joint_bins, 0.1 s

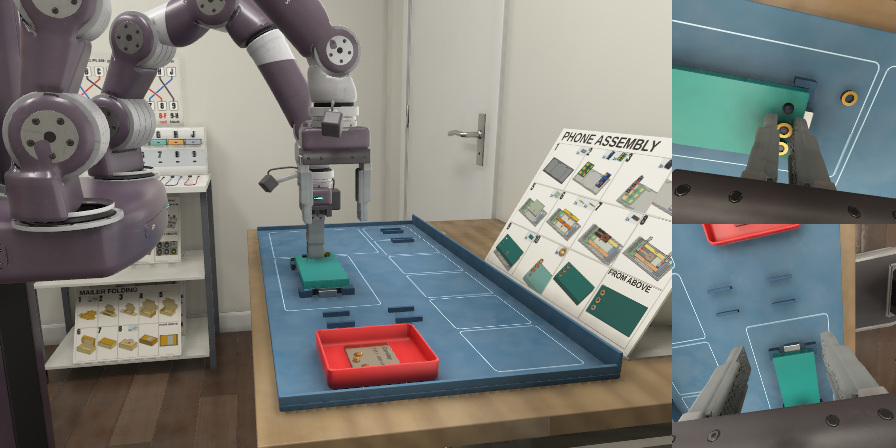R joints -5 8 25 103 0 44 -84, 413 -161 162, 1 0 -100, -100 1 -1, 70. L joints -21 23 33 94 0 30 20, 414 55 47, 0 0 -100, 1 100 0, 15. Torso joints 660. Base. Camera 274 -927 324, 18 96 -22, 98 -18 -1

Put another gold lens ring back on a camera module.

128 128 128 128 128 128 128 190 127 128 128 128 128 128 129 79 128 128 128 128
